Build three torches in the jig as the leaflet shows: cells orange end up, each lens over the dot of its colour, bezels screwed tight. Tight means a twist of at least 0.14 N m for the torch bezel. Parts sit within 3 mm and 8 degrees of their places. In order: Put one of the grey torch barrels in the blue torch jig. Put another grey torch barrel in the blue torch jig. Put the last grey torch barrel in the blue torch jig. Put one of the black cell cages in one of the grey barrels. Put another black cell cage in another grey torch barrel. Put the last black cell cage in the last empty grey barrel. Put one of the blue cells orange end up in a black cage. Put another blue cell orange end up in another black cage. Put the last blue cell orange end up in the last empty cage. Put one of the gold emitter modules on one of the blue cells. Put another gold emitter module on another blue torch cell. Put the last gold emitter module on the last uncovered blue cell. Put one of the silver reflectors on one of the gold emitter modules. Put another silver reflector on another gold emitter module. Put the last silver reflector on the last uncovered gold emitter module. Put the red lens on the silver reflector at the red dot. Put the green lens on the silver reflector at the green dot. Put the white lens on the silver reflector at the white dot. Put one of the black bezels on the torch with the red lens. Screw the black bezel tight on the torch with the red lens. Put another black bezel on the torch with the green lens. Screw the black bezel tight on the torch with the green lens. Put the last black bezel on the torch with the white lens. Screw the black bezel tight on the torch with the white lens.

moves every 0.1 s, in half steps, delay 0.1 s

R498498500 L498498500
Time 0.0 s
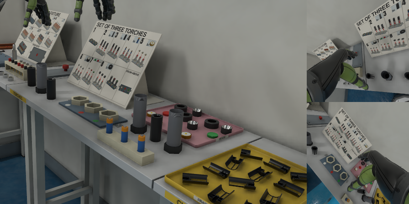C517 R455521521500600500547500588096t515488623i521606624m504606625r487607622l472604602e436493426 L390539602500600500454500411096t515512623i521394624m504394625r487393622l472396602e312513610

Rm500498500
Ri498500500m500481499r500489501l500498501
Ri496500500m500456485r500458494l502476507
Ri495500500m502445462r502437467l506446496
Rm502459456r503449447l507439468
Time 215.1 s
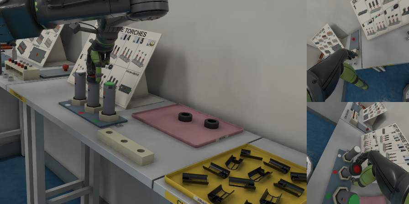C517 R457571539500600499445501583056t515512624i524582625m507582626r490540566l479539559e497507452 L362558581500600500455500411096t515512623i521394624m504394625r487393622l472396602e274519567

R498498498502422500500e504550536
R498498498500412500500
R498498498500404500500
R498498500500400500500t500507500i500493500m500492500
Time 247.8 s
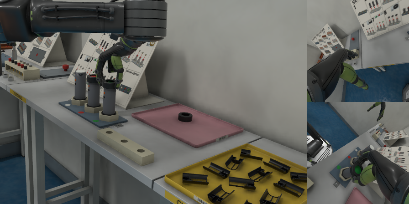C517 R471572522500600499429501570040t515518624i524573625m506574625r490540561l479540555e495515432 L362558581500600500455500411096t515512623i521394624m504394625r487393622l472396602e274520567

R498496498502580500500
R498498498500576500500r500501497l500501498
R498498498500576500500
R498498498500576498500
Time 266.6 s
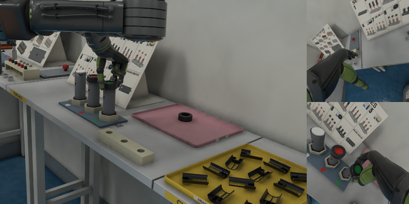C517 R471572522500600501563499577040t516519624i524574625m506575625r490543556l478541551e497513439 L362558581500600500455500411096t515512623i521394624m504394625r487393622l472396602e274519567

R498500498500526500500
R500500496500526500500
R500500496498526500500e502486534
R498500498498526500500
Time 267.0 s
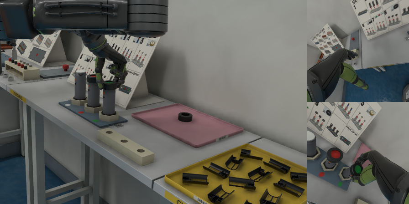C517 R471572522500600501579499561040t515520624i524574625m506575625r490543556l478542551e497511446 L362558581500600500455500411096t515512623i521394624m504394625r487393622l472396602e274519567

R498500498498526500500
R500500496500526502500
R500500496500526500500
R500500496498528500500
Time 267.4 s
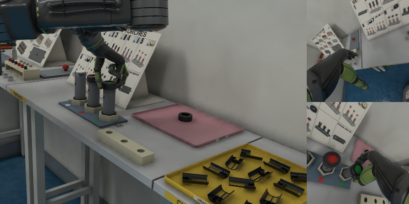C517 R471572522500600501588499547040t514520624i524574625m506575625r490543556l478542551e498509453 L362558581500600500455500411096t515512623i521394624m504394625r487393622l472396602e274519567

R498500498498528500500t504521495
R498502496498526500500
R500502496500526502500
R500500496500528502500
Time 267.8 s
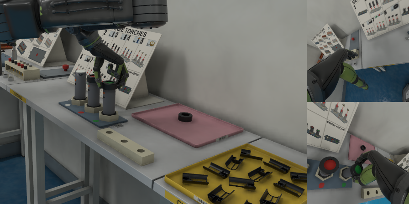C517 R471572522501600501596499526040t512520624i524574625m506575625r490543556l478542551e497509460 L362558581500600500455500411096t515512623i521394624m504394625r487393622l472396602e274519567

R500500496498526500500t507520496i498490498
R498502496498520500500
R498502496500514502500e497494514
R500500496500510502500
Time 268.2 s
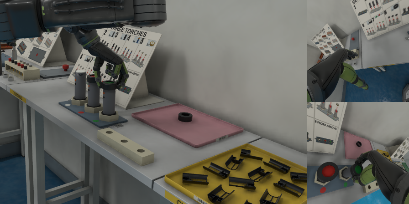C517 R471572522501600501599499513040t512520624i524574625m506575626r490543556l478542551e496508465 L362558581500600500455500411096t515512623i521394624m504394625r487393622l472396602e274519567

R500498498500498500500t509520496m500488497
hold
hold
hold
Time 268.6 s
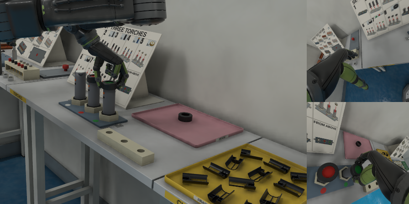C517 R471572522501600501599499513040t513519624i525573625m507575626r490543556l478542551e496508465 L362558581500600500455500411096t515512623i521394624m504394625r487393622l472396602e274519567

hold
Rt507516497i498492498m499491497
Rt503505499i499497499m500497499
Rt500499500i500501500m500501500
Rt500497500i500503500m500503500
Rt500495500i500505500m500505500
Rt502492500i499508500m500507500r500498504l501498503
Rt502495500i499506500m500504500r500499503l501497504
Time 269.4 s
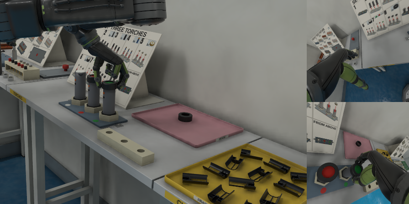C517 R471572522501600501599499513049t512515624i525578625m506580625r490543556l478542551e496508465 L362558581500600500455500411096t515512623i521394624m504394625r487393622l472396602e274519567

Ri499503500m500501500r500498507l500499504
R500496498r500500504l500499502
R498484498i500499500r500500504l500500502
R500470498i500501500m500501500r500500502
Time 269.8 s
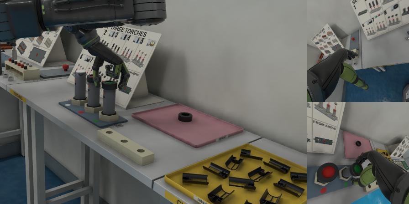C517 R471572522500600501599499513056t514511624i524583625m506582625r490541562l478540555e496507465 L362558581500600500455500411096t515512623i521394624m504394625r487393622l472396602e274519567

R512462501500498500500t501500500i500501500r500500502l501500502
R526466503500492500500r500500502
R548484508500478500500l500500502
R569502510500464500500r500499501l500500502
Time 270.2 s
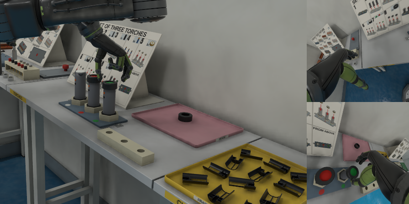C517 R475565523500600500598500518057t515511624i524583625m506583625r490541565l479540557e497506457 L362558581500600500455500411096t515512623i521394624m504394625r487393622l472396602e274519567

R579516510502452500500
R581524512502446500500r500499501
R581526512502444498500
R579528512502442498500
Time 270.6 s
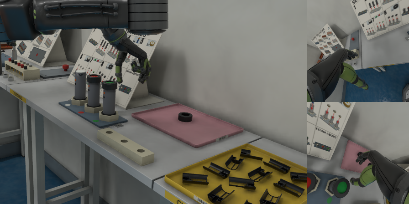C517 R492569526499600500586500552057t515511624i524583625m506583625r490540566l478539559e497513439 L362558581500600500455500411096t515512623i521394624m504394625r487393622l472396602e274519567

R577530512500442500500
R577530512500444500500
R577528512502444500500
R575528510502446500500
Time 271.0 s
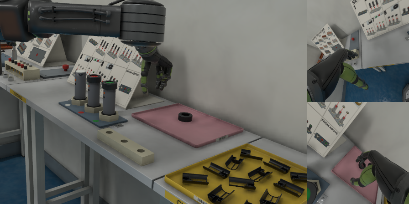C517 R510576528499600499556501583057t515511624i524583625m506583625r490540566l478539559e496516433 L362558581500600500455500411096t515512623i521394624m504394625r487393622l472396602e274519567

R571526510502450498500
R565526511502454498500
R563528511502458498500
R563536511502464498500e507510554
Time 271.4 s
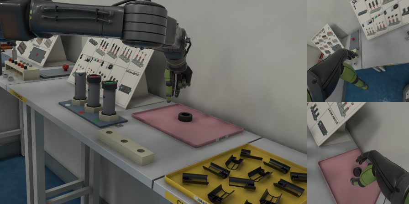C517 R525582530499600499522501598057t515511624i524583625m506583625r490540566l478539559e497517440 L362558581500600500455500411096t515512623i521394624m504394625r487393622l472396602e274519567

R551536509502474498500e507512552
R528530505
R510520499500496500500
R502506498
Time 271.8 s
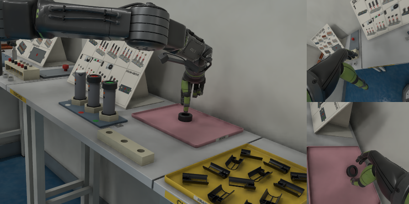C517 R535590532500600500506501600057t515511624i524583625m506583625r490540566l478539559e498520448 L362558581500600500454500411096t515512623i521394624m504394625r487393622l472396602e274519567

R498500498
hold
hold
R498504502
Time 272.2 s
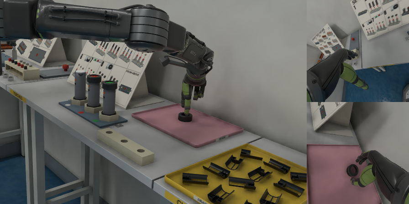C517 R535591532500600500506500600057t515511624i524583625m506583625r490540566l478539559e498520448 L362558581500600500455500411096t515512623i521394624m504394625r487393622l472396602e274519567

R496512504
R496518504502498498500
R496520502
R496518500
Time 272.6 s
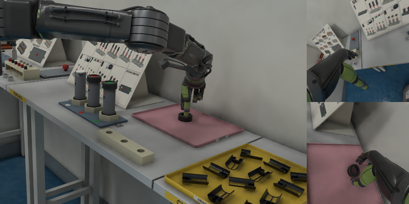C517 R535594533500600500505500600057t515511624i524583625m506583625r490540566l478539559e498522449 L362558581500600500455500411096t515512623i521394624m504394625r487393622l472396602e274519567

R498512500500500500500t500506500i500494500m500494500
Rt500502500i500499500m500499500
R498500500t500508500i500496500m500497499r500500499l501500499
Rt500504500i500495500m500495500r501500500l501500500
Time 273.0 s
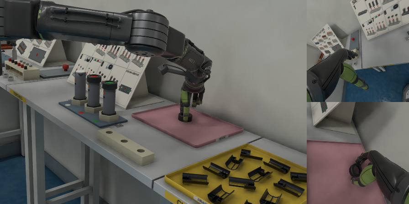C517 R534597533500600500505500600051t515514624i524580625m506580625r490540566l478540559e498523450 L362558581500600500455500411096t515512623i521394624m504394625r487393622l472396602e274519567

R498498498t500504500i500495500m500495500r501500500
Rt500503500i500495500m500495500r500500501
Rt500499500i500499500m500501500r499500500
R498492498t500506499i500498500m500497499r499500499
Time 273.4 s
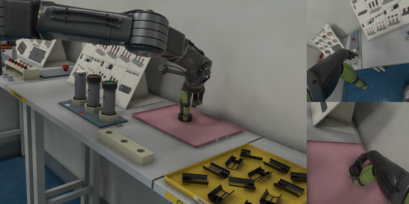C517 R534597533500600500505500600044t515517625i524576625m506576625r490540566l479539559e498523450 L362558581500600500455500411096t515512623i521394624m504394625r487393622l472396602e274519567

R498484498t501513498i499495499m500494498r500500497l500500498
R496468500500498500500t501518497i499492499m500491498
R492452502500496500500r500500497l501500497
R478438503500492500500t501517497i499491499m500491498r500500497
